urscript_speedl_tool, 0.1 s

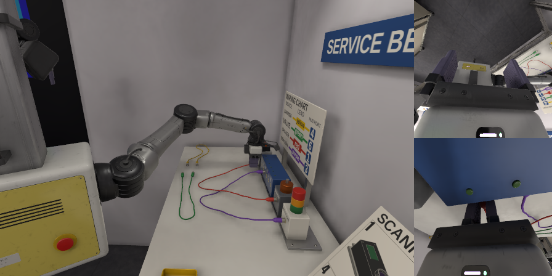R 222 485 976, 0 100 0, -5 0 -100, 14. L -638 91 861, 0 100 0, 88 0 48, 94. Base. Camera 1401, 0 34 94, 100 0 0

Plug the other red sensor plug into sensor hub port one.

speedl(in_tool([0.038, -0.001, -0.004, 0.00, 0.00, 0.00]), a=5) # right
rq_move(254) # right
speedl(in_tool([0.000, 0.000, 0.000, 0.00, 0.00, 0.00]), a=5) # left
rq_move(0) # left
set_base([0.000, 0.000, 0.00])
